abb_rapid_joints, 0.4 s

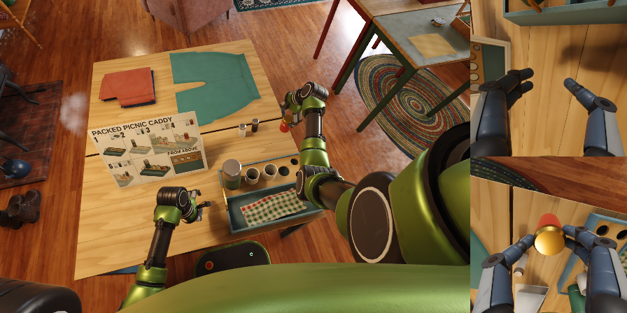R joints 22 22 73 27 -65 135, 636 -396 936, 0 0 -100, -95 -31 0, 42, tips 0 -29 145, 12 29 146, -12 30 147. L joints -20 -17 106 15 -97 16, 369 75 858, 45 -22 -87, -89 -4 -45, 48, tips 0 33 146, 12 -31 147, -12 -32 147. Torso joints 757. Base. Camera 97 -16 1743, 45 -11 -89, -23 -97 0
T_ROB_R: MoveAbsJ [21.9,22.4,72.8,27.0,-64.6,135.2], vmax, fine, tool0;
T_ROB_R: g_MoveTo 41.8;
T_ROB_R: Set_thumb [0.0,-29.4,144.8];
T_ROB_R: Set_index [11.5,29.3,146.5];
T_ROB_R: Set_middle [-11.5,29.6,146.6];
T_ROB_L: MoveAbsJ [-20.4,-17.2,105.8,15.4,-97.2,16.3], vmax, fine, tool0;
T_ROB_L: g_MoveTo 47.7;
T_ROB_L: Set_thumb [0.0,33.1,145.7];
T_ROB_L: Set_index [11.5,-31.5,146.7];
T_ROB_L: Set_middle [-11.5,-32.0,146.7];
Set_torso [757.3];
Set_base [0.0,0.0,0.0];

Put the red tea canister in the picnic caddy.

T_ROB_R: MoveAbsJ [23.1,2.1,100.7,26.2,-72.2,137.9], vmax, fine, tool0;
T_ROB_R: g_MoveTo 27.1;
T_ROB_R: Set_thumb [0.0,-12.9,140.0];
T_ROB_R: Set_index [11.5,16.3,143.5];
T_ROB_R: Set_middle [-11.5,15.8,142.8];
T_ROB_L: MoveAbsJ [-20.4,-17.1,105.7,15.4,-97.2,16.3], vmax, fine, tool0;
T_ROB_L: Set_thumb [0.0,32.9,145.7];
T_ROB_L: Set_index [11.5,-31.6,146.7];
T_ROB_L: Set_middle [-11.5,-31.8,147.0];
Set_base [-0.1,-0.1,0.0];
